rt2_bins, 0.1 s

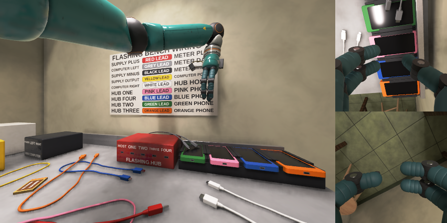R 328 -538 184, 0 0 -100, 9 100 0, 20, tips 0 -19 129, 12 18 130, -12 18 130. L 581 207 246, -9 5 -100, 97 22 -7, 27, tips 0 23 145, 12 -22 146, -12 -22 146. Base. Head 40 0. Camera 168 58 189, 77 64 0, 64 -77 0

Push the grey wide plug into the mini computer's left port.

0 128 128 128 128 128 128 214 128 128 128 128 128 128 128 128 128 130 130 117 138 135 122 200 128 128 128 128 128 128 128 128 128 128 128 128 128 128
